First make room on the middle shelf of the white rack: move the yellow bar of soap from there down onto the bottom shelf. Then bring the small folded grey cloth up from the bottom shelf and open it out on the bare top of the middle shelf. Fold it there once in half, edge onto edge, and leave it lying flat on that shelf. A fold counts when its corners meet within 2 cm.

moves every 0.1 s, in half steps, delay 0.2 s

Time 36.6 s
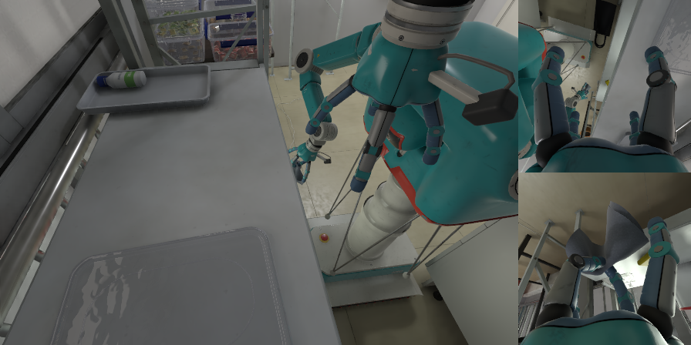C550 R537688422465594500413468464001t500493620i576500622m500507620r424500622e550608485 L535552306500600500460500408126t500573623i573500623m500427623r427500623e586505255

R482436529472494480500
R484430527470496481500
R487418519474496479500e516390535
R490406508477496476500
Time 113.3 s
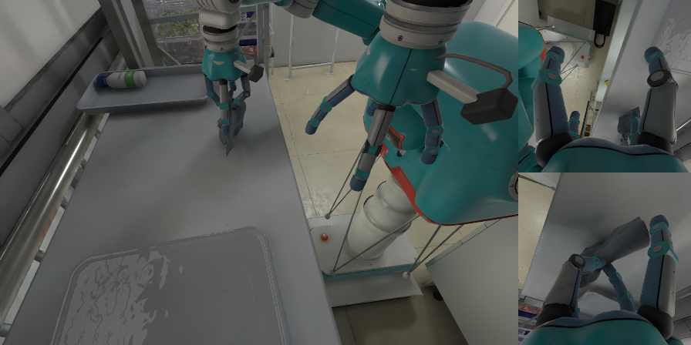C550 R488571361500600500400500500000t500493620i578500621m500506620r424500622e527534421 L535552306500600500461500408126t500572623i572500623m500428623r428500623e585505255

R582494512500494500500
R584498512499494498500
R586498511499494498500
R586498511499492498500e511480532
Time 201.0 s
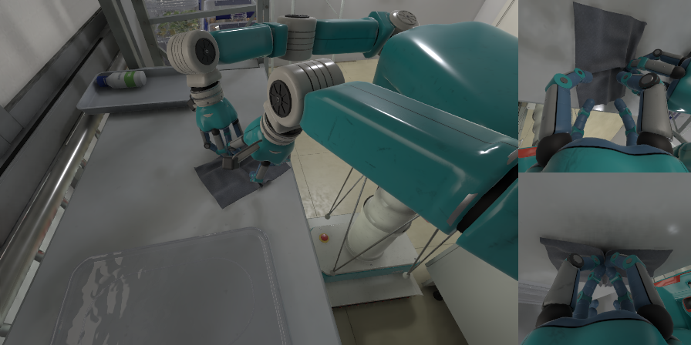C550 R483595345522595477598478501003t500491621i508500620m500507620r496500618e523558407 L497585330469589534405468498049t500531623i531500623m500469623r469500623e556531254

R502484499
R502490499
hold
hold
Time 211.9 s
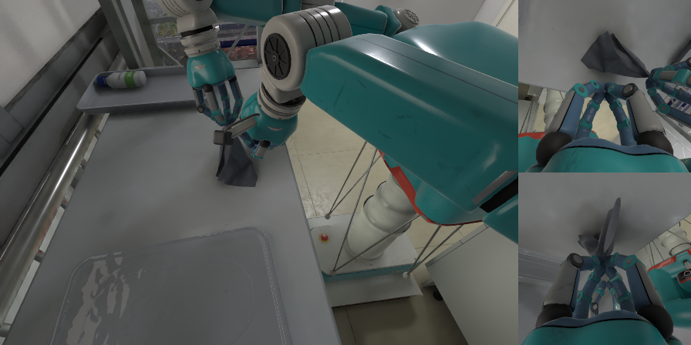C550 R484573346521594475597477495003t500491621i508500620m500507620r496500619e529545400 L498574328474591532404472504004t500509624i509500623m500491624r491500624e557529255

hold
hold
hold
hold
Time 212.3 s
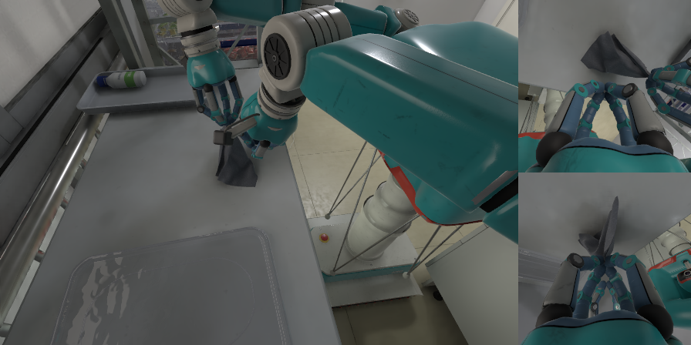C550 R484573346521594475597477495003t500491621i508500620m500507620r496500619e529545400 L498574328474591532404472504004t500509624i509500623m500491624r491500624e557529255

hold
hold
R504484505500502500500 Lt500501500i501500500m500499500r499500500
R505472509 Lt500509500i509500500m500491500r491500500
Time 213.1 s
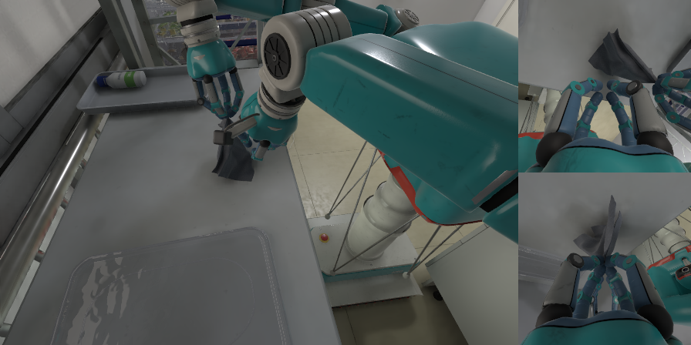C550 R485568347521594474597477493003t500491621i508500620m500507620r496500619e529542401 L498574328474591532404472504026t500520623i519500623m500481623r481500623e557529255

R508474516500504500500
R507476521500506500500
R508482525500508500500
R508484525500508500500 L503496501
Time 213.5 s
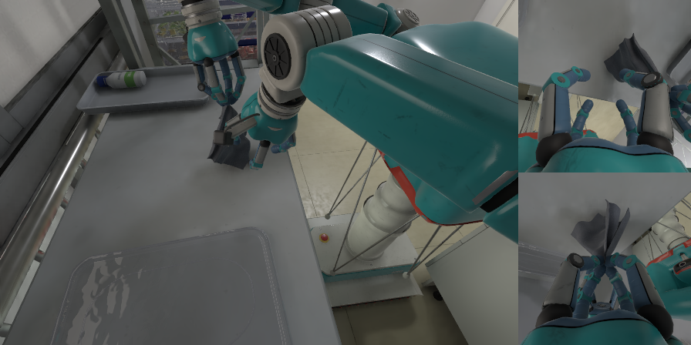C550 R486562350519595474597477490003t500491621i508500620m500507620r496500619e527540407 L498574328474591532404472504059t500537624i536500623m500464623r464500623e557529255

R507486527500506500500 L506496506506504504500
R507488527500506500500 L511496513514508510500
R509488527500508500500 L512498517519510513500
R509488527499508498500 L515498520522512516500
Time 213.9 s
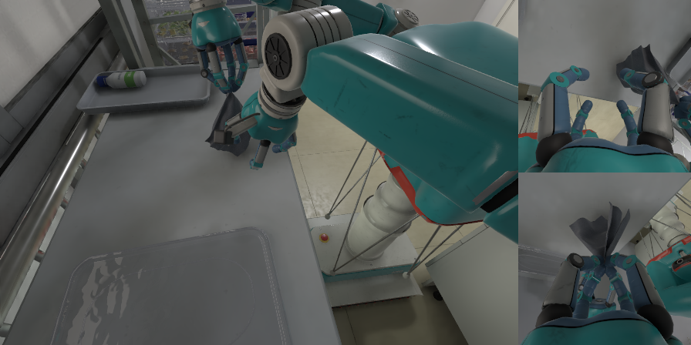C550 R487559357518595473596478484003t500491621i508500620m500507620r496500619e524541417 L499574330472589537405468506060t500537624i537500623m500463623r463500623e558530253

R508488529499506498500e497492541 L517498524525514517500
R508488529500506500500e500486542 L517498524525514517500
R508488529500508500500e498492537 L516498522522512516500
R506490525500508500500e498498532 L514498516519510513500
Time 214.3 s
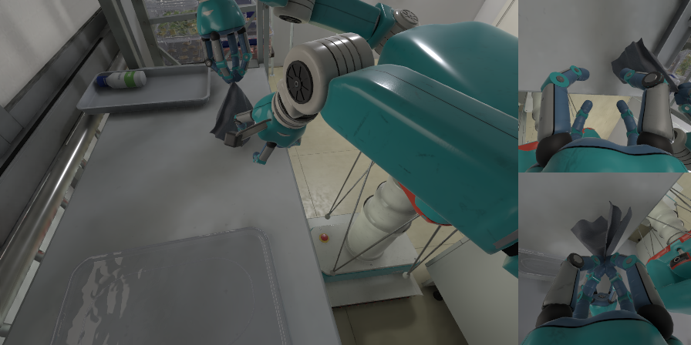C550 R488558362517595472595477479003t500491621i508500620m500507620r496500619e523540426 L502574335467579552410457508060t500537624i537500623m500463623r463500623e561534247

R505492515 L509496514516508509500
L508498510511504507500
hold
hold
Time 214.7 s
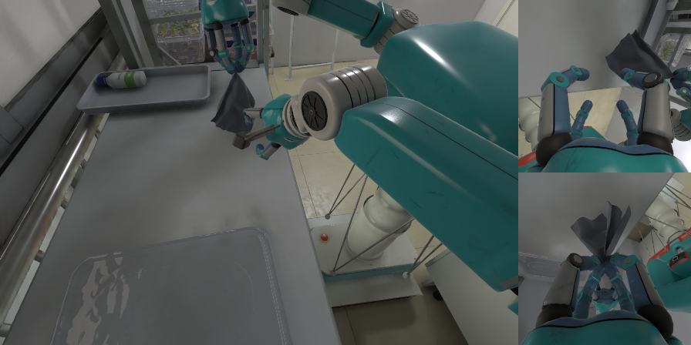C550 R489556366515595471594477475002t500491621i508500620m500507620r496500619e523540430 L504574339464567565415448507060t500537624i537500623m500463623r463500623e562538244

hold
hold
hold
hold
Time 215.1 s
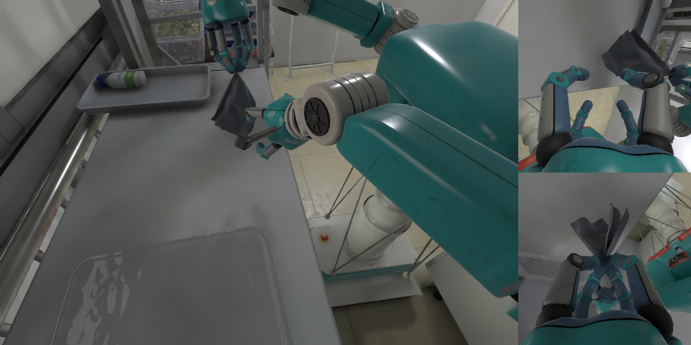C550 R489556366516595471594477475002t500491621i508500620m500507620r496500619e523540430 L504574339464567565415448507060t500537624i537500623m500463623r463500623e562538243

hold
hold
hold
hold
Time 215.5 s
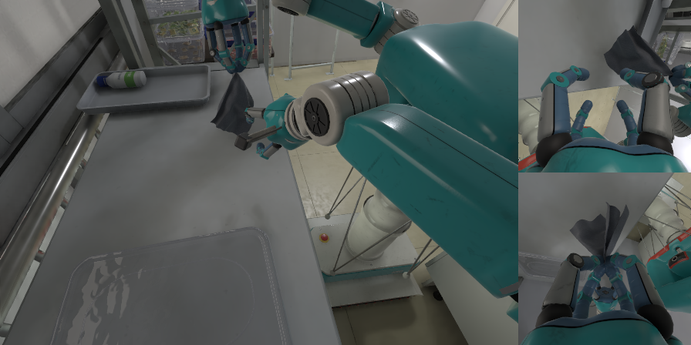C550 R489556366516595471594477475002t500491621i508500620m500507620r496500619e523540430 L504574339464567565415448507060t500537624i537500623m500463623r463500623e562538243

hold
hold
hold
hold
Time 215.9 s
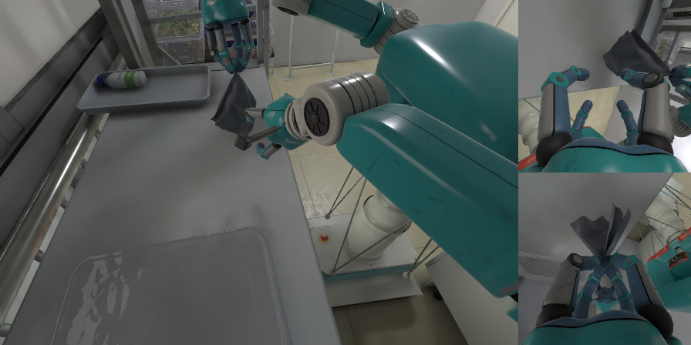C550 R489556366516595471594477475002t500491621i508500620m500507620r496500619e523540430 L504574339464567565415448507060t500537624i537500623m500463623r463500623e562538243

hold
hold
hold
hold
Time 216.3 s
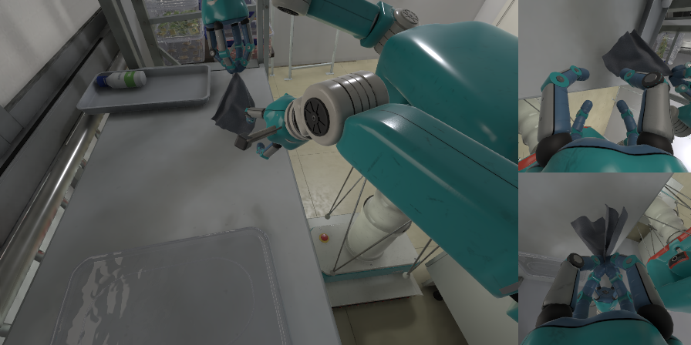C550 R489556366516595471594477475002t500491621i508500620m500507620r496500619e523540430 L504574339464567565415448507060t500537624i537500623m500463623r463500623e562538243

hold
hold
hold
hold
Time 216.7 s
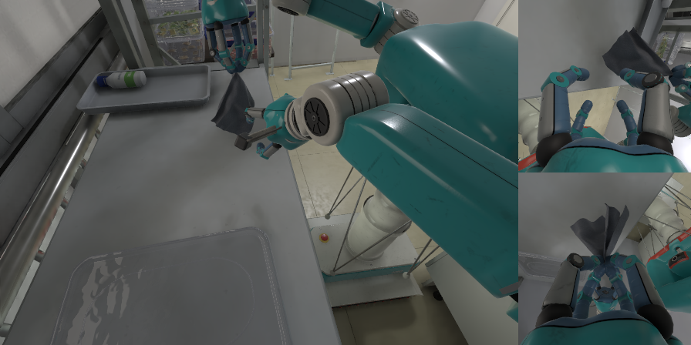C550 R489556366516595471594477475002t500491621i508500620m500507620r496500619e523540430 L504574339464567565415448507060t500537624i537500623m500463623r463500623e562538243

hold
hold
hold
hold
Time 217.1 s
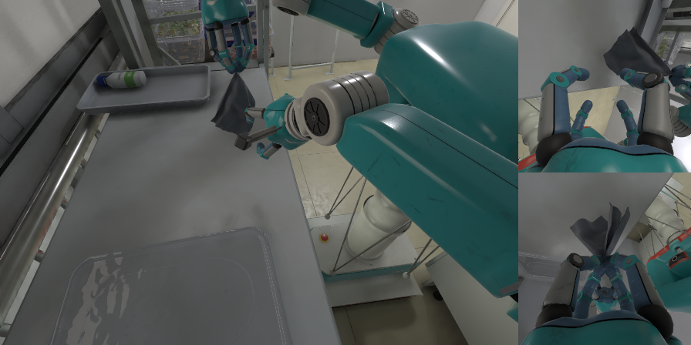C550 R489556366516595471594477475002t500491621i508500620m500507620r496500619e523540430 L504574339464567565415448507060t500537624i537500623m500463623r463500623e562538243

hold
hold
hold
hold
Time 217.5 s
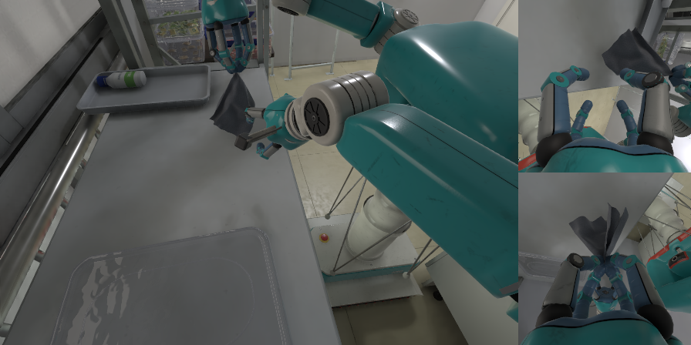C550 R489556366516595471594477475002t500491621i508500620m500507620r496500619e523540430 L504574339464567565415448507060t500537624i537500623m500463623r463500623e562538243

hold
hold
hold
hold
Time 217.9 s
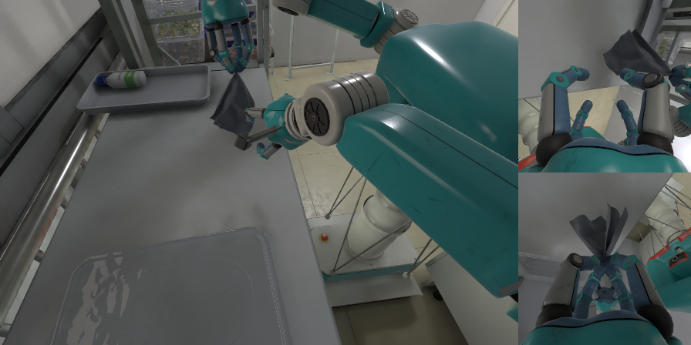C550 R489556366516595471594477475002t500491621i508500620m500507620r496500619e523540430 L504574339464567565415448507060t500537624i537500623m500463623r463500623e562538243

hold
hold
hold
hold
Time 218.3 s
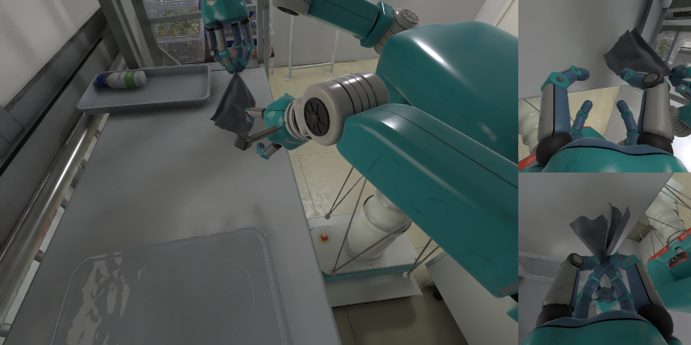C550 R489556366516595471594477475002t500491621i508500620m500507620r496500619e523540430 L504574339464567565415448507060t500537624i537500623m500463623r463500623e562538243

hold
hold
hold
hold
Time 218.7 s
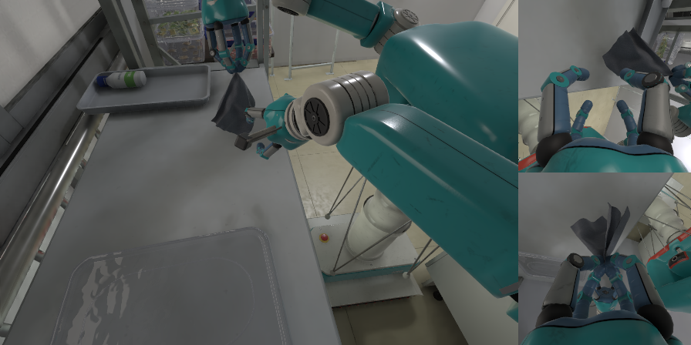C550 R489556366516595471594477475002t500491621i508500620m500507620r496500619e523540430 L504574339464567565415448507060t500537624i537500623m500463623r463500623e562538243

hold
hold
hold
hold
hold
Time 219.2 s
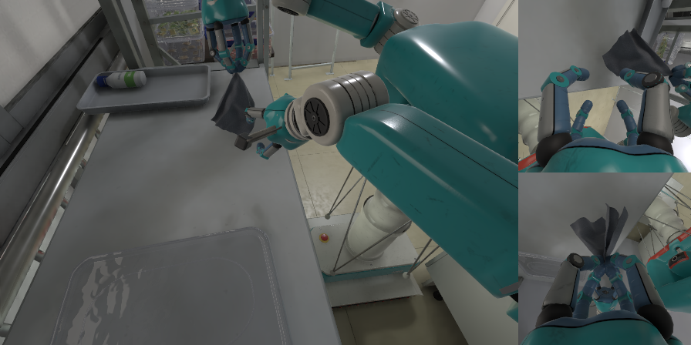C550 R489556366516595471594477475002t500491621i508500620m500507620r496500619e523540430 L504574339464567565415448507060t500537624i537500623m500463623r463500623e562538243

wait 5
R505496503499490504500 L500496500500510500500
R508496504500482506500 L498494501500520500500
R509498508499474509500e501494510 L496494501501524502500
R510498509499468511500e505488515 L497492499501528502500
R512496511499466511500 L500492500500528500500
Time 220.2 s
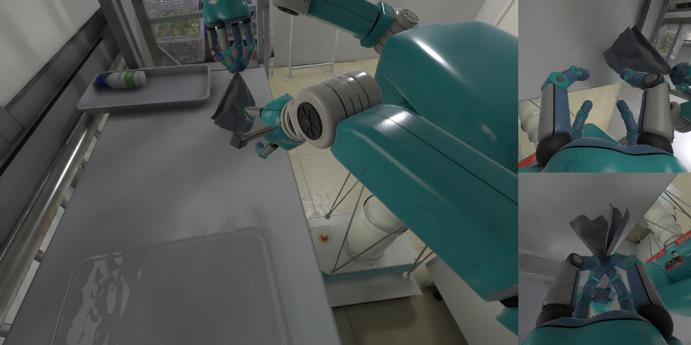C550 R490556367515595473597481487003t500491621i508500620m500507620r496500619e523539431 L503573339472567569417448517060t500537624i537500623m500463623r463500623e560542244

R511494509498464511500 L498492501502526499500
R511496509498464511500e503492514 L498494501500520500500
R511496509499464511500m500485490e508488516 L500496500500512500500
R514496510499464511500e502496512 L503496501501506502500
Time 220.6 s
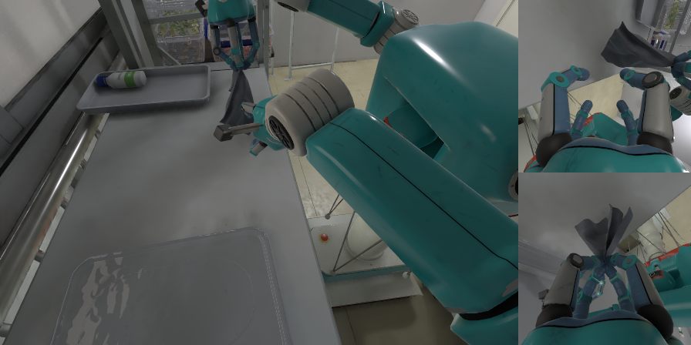C550 R492556369514596475599489510003t500491621i507500620m500507620r496500619e524538434 L503573339485567573421448532060t500537624i537500623m500463623r463500623e556547245

R511498509498464511500e501502515
R510498509498464511500
R512496511498466513500
R514496510498466513500
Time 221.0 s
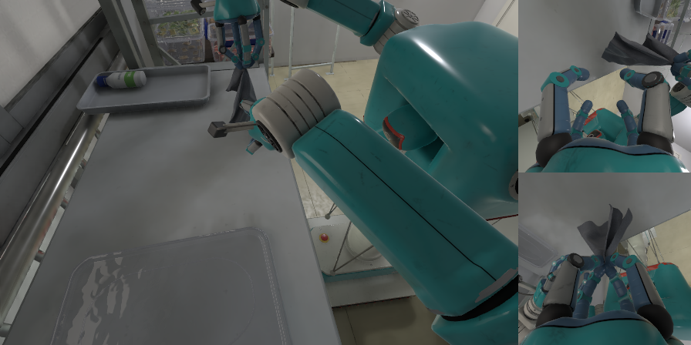C550 R494556371512597477593497537002t500491621i507500620m500507620r496500619e524537437 L503573339488567573423447535060t500537624i537500623m500463623r463500623e556547245

R511496509499464511500
R511496509499464511500
R511496509499466511500
R511496509499470511500
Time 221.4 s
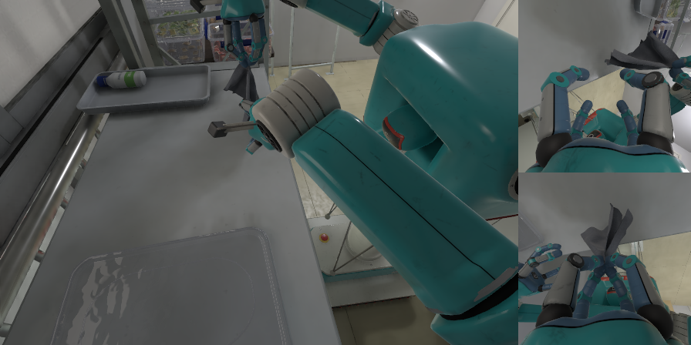C550 R496556373508597479577507563002t500491621i507500620m500507620r496500619e524538440 L503573339488567573422447535060t500537624i537500623m500463623r463500623e556547245

R509496508499474509500
R508496504498478507500
R506496504499486504500
R505498503501494502500
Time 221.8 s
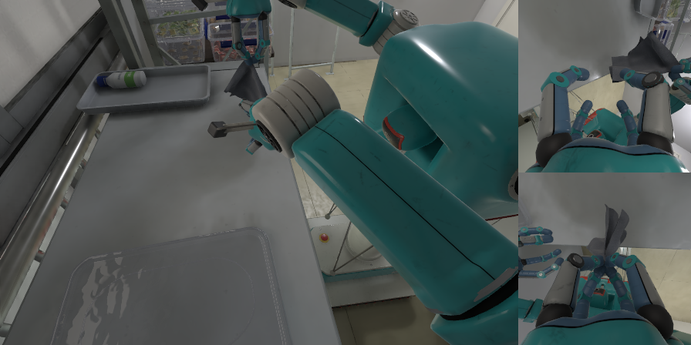C550 R498556375506598480564512576002t500491621i507500620m500507620r496500619e524539442 L503573339488567573422447535060t500537624i537500623m500463623r463500623e556547245

R503498501500498500500
hold
hold
hold
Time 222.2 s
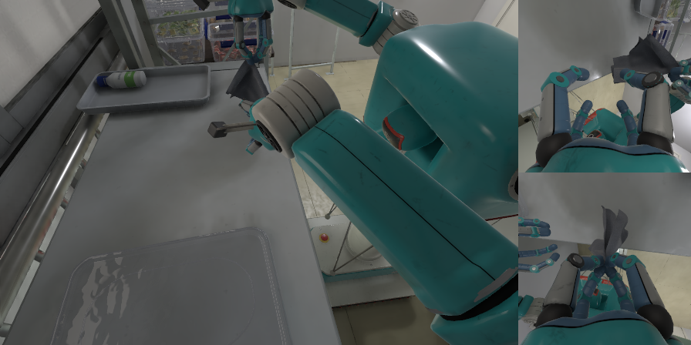C550 R498556375506598480560513579002t500491621i507500620m500507620r496500619e524539442 L503573339488567573422447535060t500537624i537500623m500463623r463500623e556547245

hold
hold
hold
hold
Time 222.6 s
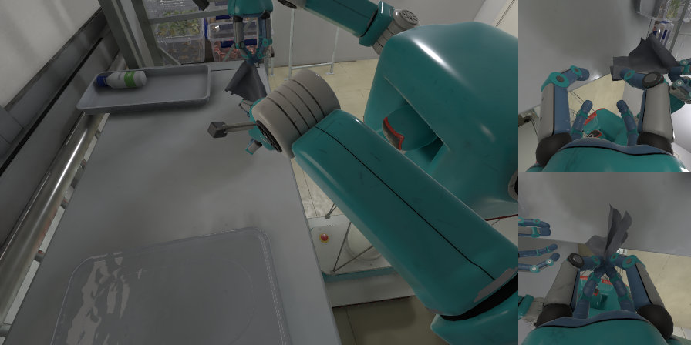C550 R498556375506598480560513579002t500491621i507500620m500507620r496500619e524539442 L503573339488567573422447535060t500537624i537500623m500463623r463500623e556547245

hold
hold
hold
hold
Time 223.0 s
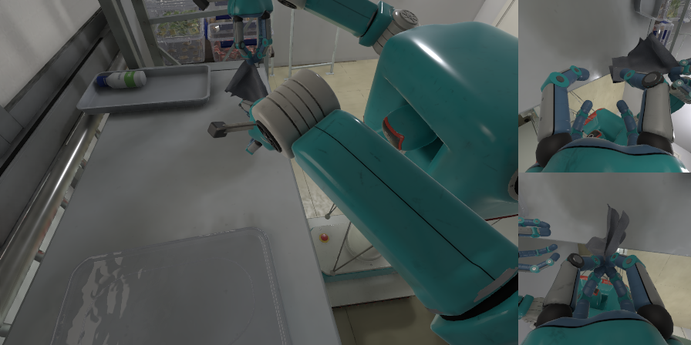C550 R498556375506598480560513579002t500491621i507500620m500507620r496500619e524539442 L503573339488567573422447535060t500537624i537500623m500463623r463500623e556547245

hold
hold
hold
hold
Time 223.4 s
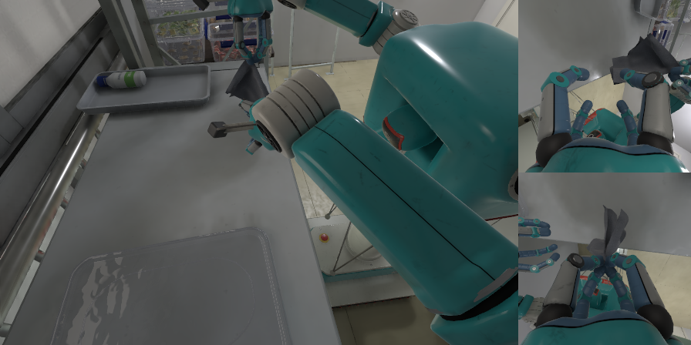C550 R498556375506598480560513579002t500491621i507500620m500507620r496500619e524539442 L503573339488567573422447535060t500537624i537500623m500463623r463500623e556547245

hold
hold
hold
hold
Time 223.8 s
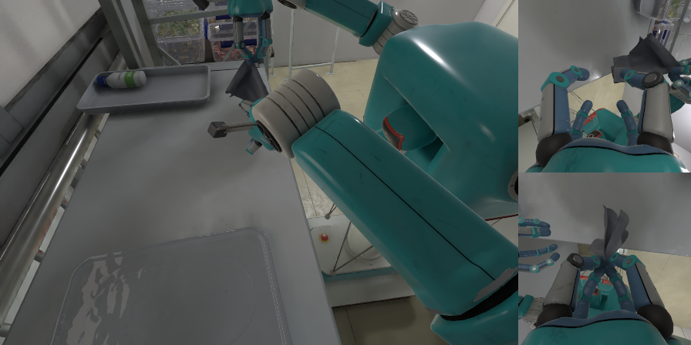C550 R498556375506598480560513579002t500491621i507500620m500507620r496500619e524539442 L503573339488567573422447535060t500537624i537500623m500463623r463500623e556547245

hold
hold
hold
hold
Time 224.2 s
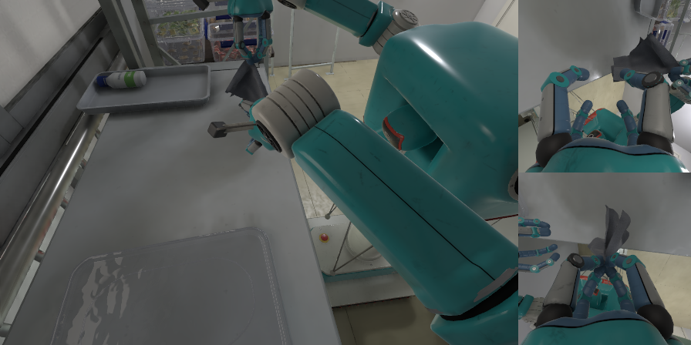C550 R498556375506598480560513579002t500491621i507500620m500507620r496500619e524539442 L503573339488567573422447535060t500537624i537500623m500463623r463500623e556547245

hold
hold
hold
hold
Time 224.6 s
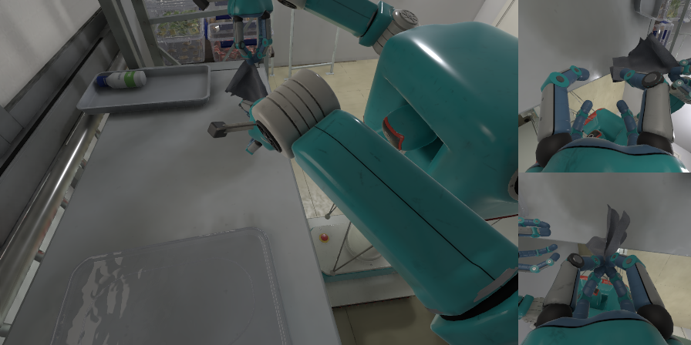C550 R498556375506598480560513579002t500491621i507500620m500507620r496500619e524539442 L503573339488567573422447535060t500537624i537500623m500463623r463500623e556547245

hold
hold
hold
hold
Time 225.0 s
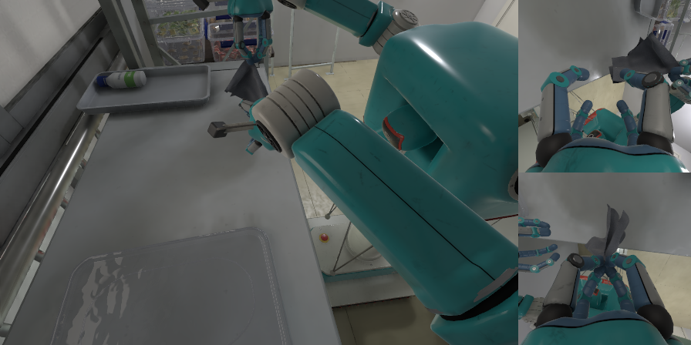C550 R498556375506598480560513579002t500491621i507500620m500507620r496500619e524539442 L503573339488567573422447535060t500537624i537500623m500463623r463500623e556547245

hold
hold
hold
hold
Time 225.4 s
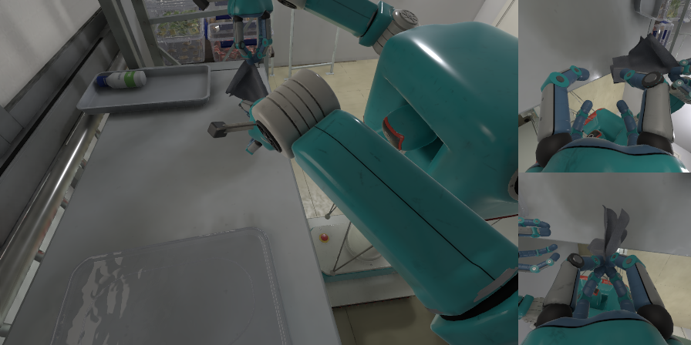C550 R498556375506598480560513579002t500491621i507500620m500507620r496500619e524539442 L503573339488567573422447535060t500537624i537500623m500463623r463500623e556547245

hold
hold
hold
hold
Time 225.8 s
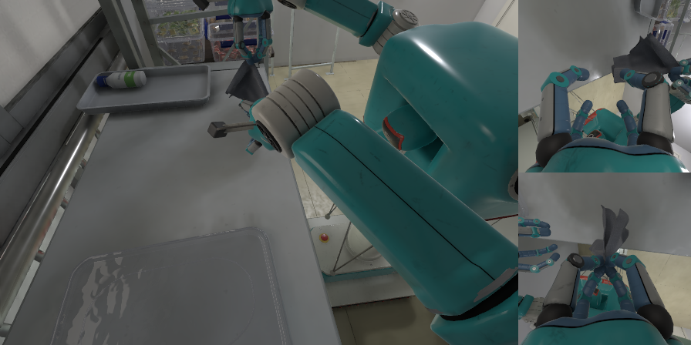C550 R498556375506598480560513579002t500491621i507500620m500507620r496500619e524539442 L503573339488567573422447535060t500537624i537500623m500463623r463500623e556547245

hold
hold
hold
hold
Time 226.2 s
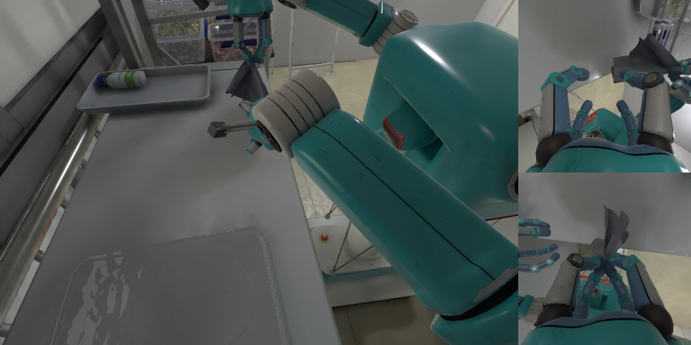C550 R498556375506598480560513579002t500491621i507500620m500507620r496500619e524539442 L503573339488567573422447535060t500537624i537500623m500463623r463500623e556547245

hold
hold
hold
hold
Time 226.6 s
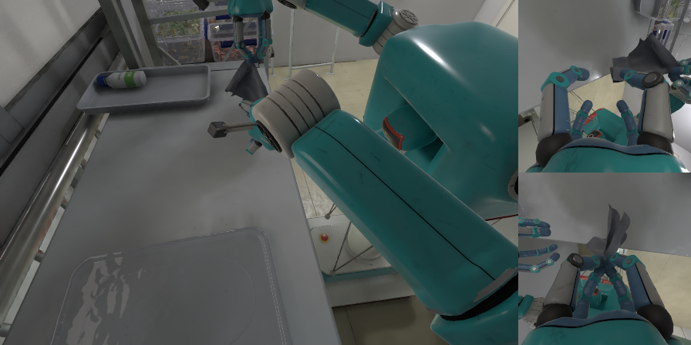C550 R498556375506598480560513579002t500491621i507500620m500507620r496500619e524539442 L503573339488567573422447535060t500537624i537500623m500463623r463500623e556547245

hold
hold
hold
hold
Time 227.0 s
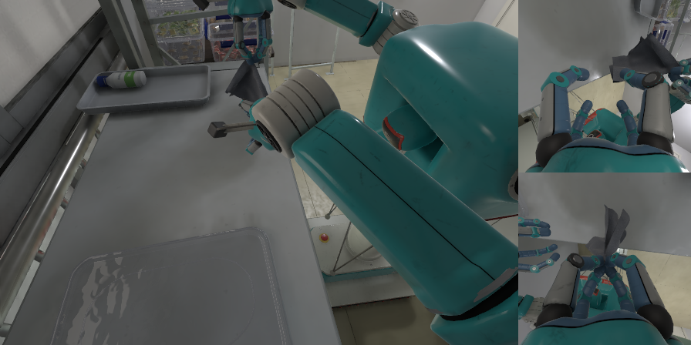C550 R498556375506598480560513579002t500491621i507500620m500507620r496500619e524539442 L503573339488567573422447535060t500537624i537500623m500463623r463500623e556547245

hold
hold
hold
hold
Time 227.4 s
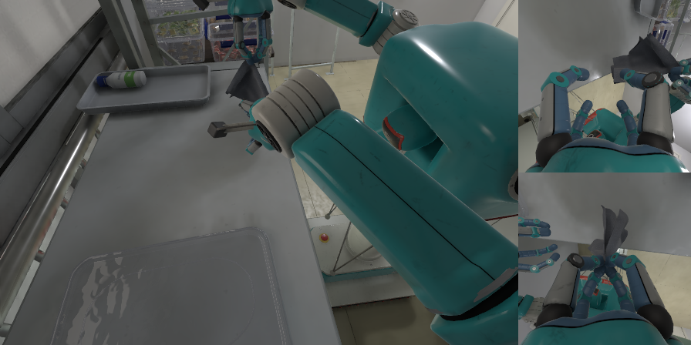C550 R498556375506598480560513579002t500491621i507500620m500507620r496500619e524539442 L503573339488567573422447535060t500537624i537500623m500463623r463500623e556547245

hold
hold
hold
hold
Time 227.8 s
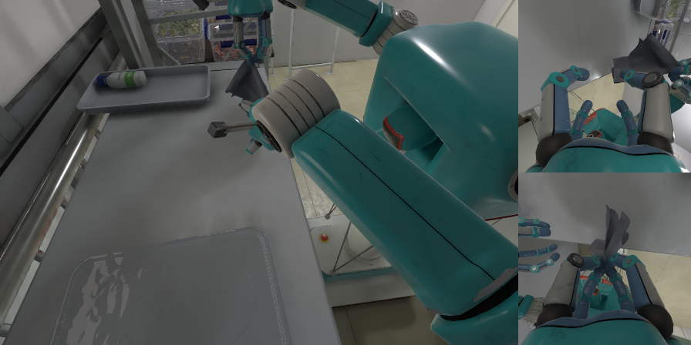C550 R498556375506598480560513579002t500491621i507500620m500507620r496500619e524539442 L503573339488567573422447535060t500537624i537500623m500463623r463500623e556547245

hold
hold
hold
hold
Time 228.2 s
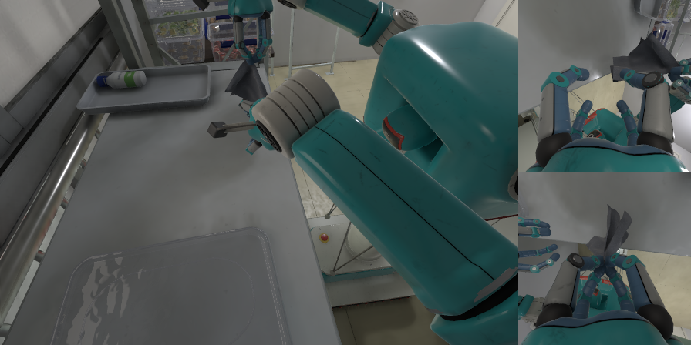C550 R498556375506598480560513579002t500491621i507500620m500507620r496500619e524539442 L503573339488567573422447535060t500537624i537500623m500463623r463500623e556547245

hold
hold
hold
hold
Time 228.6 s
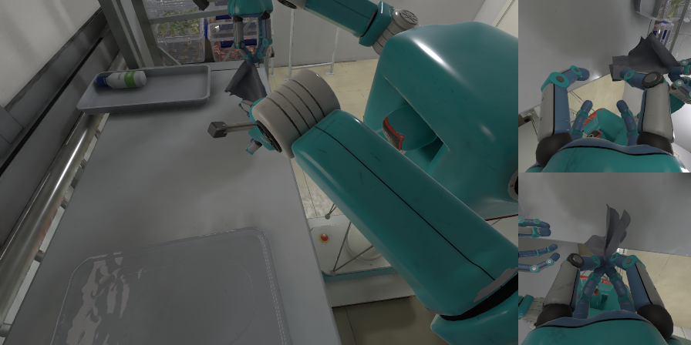C550 R498556375506598480560513579002t500491621i507500620m500507620r496500619e524539442 L503573339488567573422447535060t500537624i537500623m500463623r463500623e556547245

hold
hold
hold
hold
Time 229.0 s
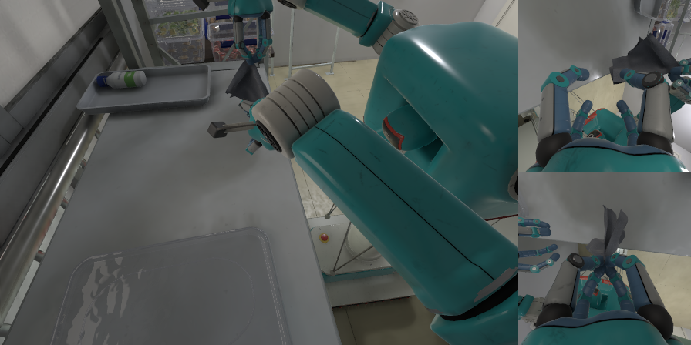C550 R498556375506598480560513579002t500491621i507500620m500507620r496500619e524539442 L503573339488567573422447535060t500537624i537500623m500463623r463500623e556547245

hold
hold
hold
hold
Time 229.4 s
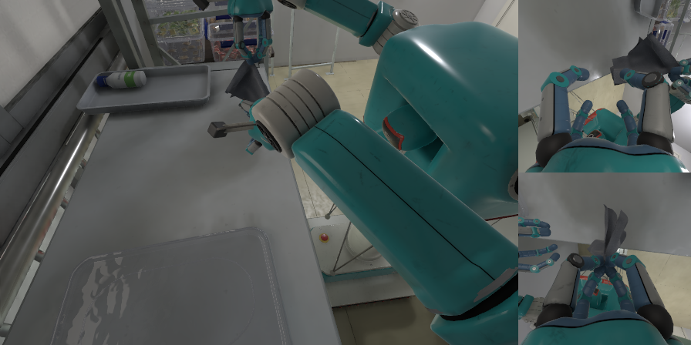C550 R498556375506598480560513579002t500491621i507500620m500507620r496500619e524539442 L503573339488567573422447535060t500537624i537500623m500463623r463500623e556547245

hold
hold
hold
hold
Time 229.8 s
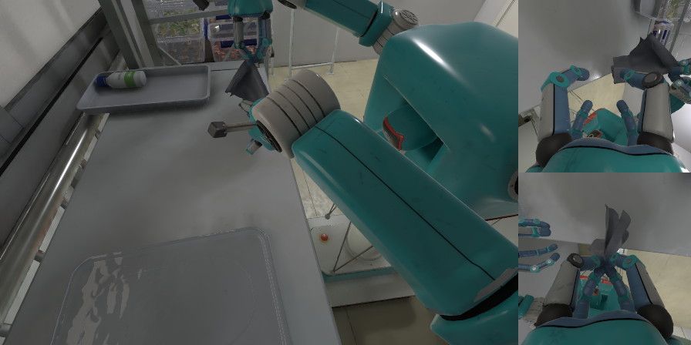C550 R498556375506598480560513579002t500491621i507500620m500507620r496500619e524539442 L503573339488567573422447535060t500537624i537500623m500463623r463500623e556547245

hold
hold
hold
hold
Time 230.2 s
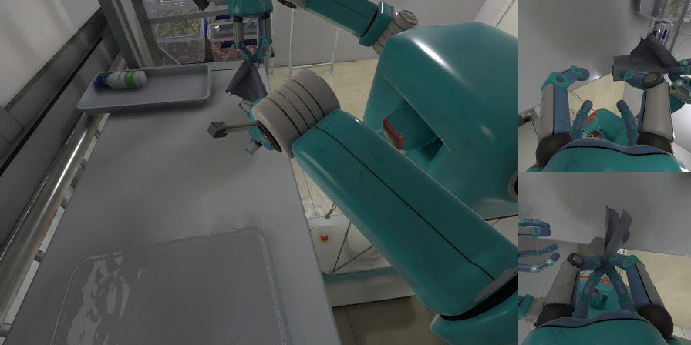C550 R498556375506598480560513579002t500491621i507500620m500507620r496500619e524539442 L503573339488567573422447535060t500537624i537500623m500463623r463500623e556547245

hold
hold
hold
hold
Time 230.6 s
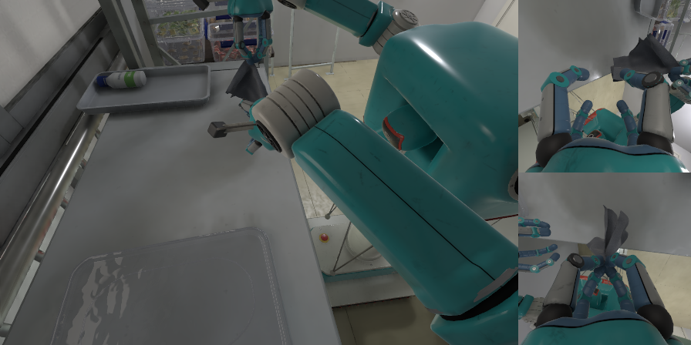C550 R498556375506598480560513579002t500491621i507500620m500507620r496500619e524539442 L503573339488567573422447535060t500537624i537500623m500463623r463500623e556547245

hold
hold
hold
hold
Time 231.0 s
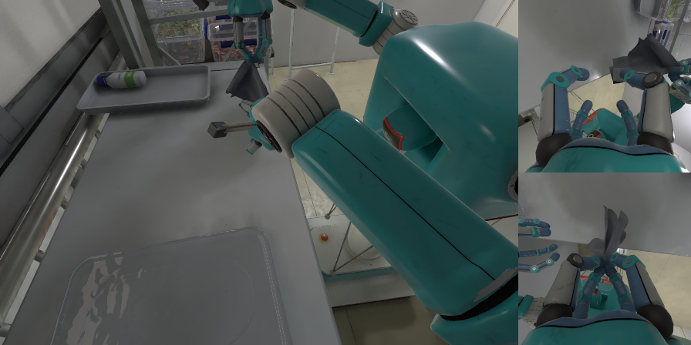C550 R498556375506598480560513579002t500491621i507500620m500507620r496500619e524539442 L503573339488567573422447535060t500537624i537500623m500463623r463500623e556547245

hold
hold
hold
L507500508504492501500t500498500i498500500m500502500r502500500
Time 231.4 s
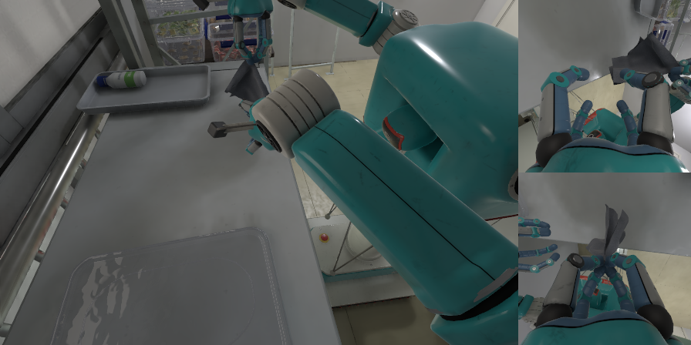C550 R498556375506598480560513579002t500491621i507500620m500507620r496500619e524539442 L503573339488567573422447535060t500537624i537500623m500463623r463500623e556547245

L511504520508482504500t500493498i492500498m500509498r509500498
L513508527510476505500t500497500i498500500m500503500r503500500
L515508533515472506500
L517508537517468507500i502500501
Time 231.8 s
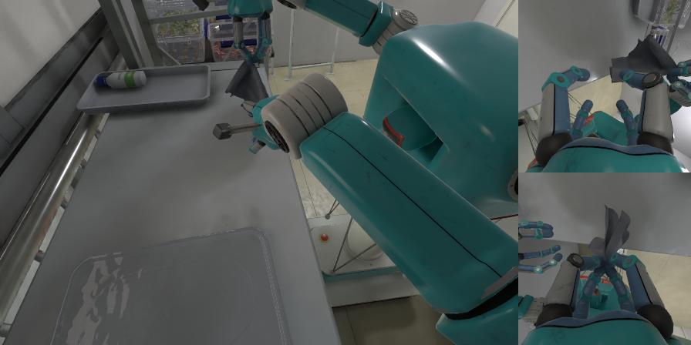C550 R498556375506598480560513579002t500491621i507500620m500507620r496500619e524539442 L504574342480564574421445526052t500533623i533500622m500468623r468500623e557546244

L519508536515468508500t500501500e518432517
L522508533514474504500m500499500r499500500e511440521
L520508529511480502500e496482514
L513506521509484501500
